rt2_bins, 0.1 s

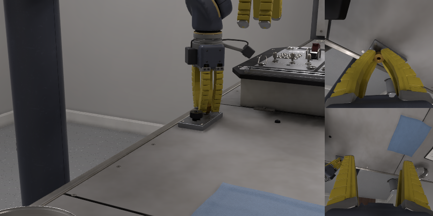R 591 -529 1030, 0 0 -100, -20 -98 0, 110. L 498 -226 804, 0 1 -100, 33 -95 0, 11. Camera 540 -1278 1103, -13 95 -27, 99 13 0

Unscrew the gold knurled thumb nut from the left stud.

0 128 128 128 128 128 128 0 128 128 128 128 128 166 249
